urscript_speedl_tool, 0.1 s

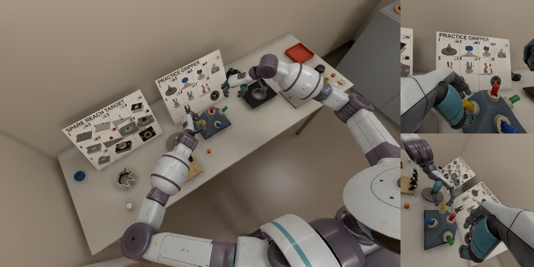R 153 936 702, -6 100 5, -98 -7 17, 45, tips 22 25 153, 33 90 154, 9 91 154. L -39 1048 591, 47 79 40, 58 7 -81, 45, tips 21 -25 153, 34 -90 154, 9 -91 154. Base. Camera 1142, -3 90 44, 100 3 0

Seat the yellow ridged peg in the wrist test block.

speedl(in_tool([0.000, 0.000, 0.000, 0.00, 0.00, 0.00]), a=5) # right
rq_move(159) # right
set_thumb([0.000, 0.000, 0.000]) # right
set_index([0.000, 0.000, 0.000]) # right
set_middle([0.000, 0.000, 0.000]) # right
speedl(in_tool([0.000, -0.003, -0.105, 0.00, 0.00, 0.00]), a=5) # left
rq_move(159) # left
set_thumb([0.000, 0.000, 0.000]) # left
set_index([0.000, 0.000, 0.000]) # left
set_middle([0.000, 0.000, 0.000]) # left
set_base([0.000, 0.000, 0.00])
